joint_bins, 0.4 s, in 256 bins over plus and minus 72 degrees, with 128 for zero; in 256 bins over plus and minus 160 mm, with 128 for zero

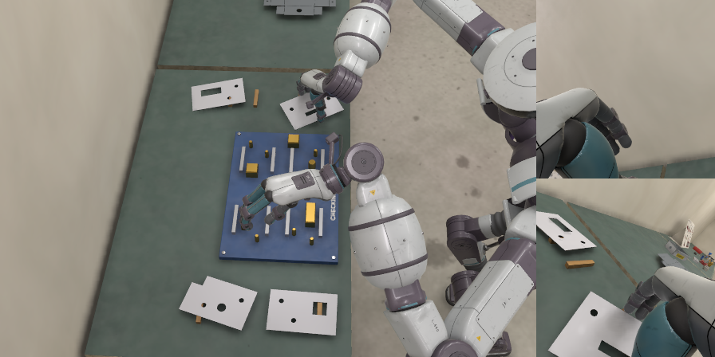R joints 146 51 -112 125 64 -109 129, 667 -284 893, 3 -14 -99, 48 -86 14, 94, tips 22 1 153, 30 115 155, 6 116 154. L joints 116 57 -46 122 31 -101 64, 766 341 1195, 53 18 -83, -73 -39 -56, 42, tips 22 -27 153, 30 -89 154, 6 -90 154. Torso joints 282. Base. Camera 652 1089 2342, 7 -60 -80, -100 -7 -4

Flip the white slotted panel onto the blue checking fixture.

126 128 128 128 127 129 129 199 128 128 128 128 128 128 128 128 128 128 128 128 128 128 128 128 90 128 128 128 128 128 128 128 128 128 128 128 128 128
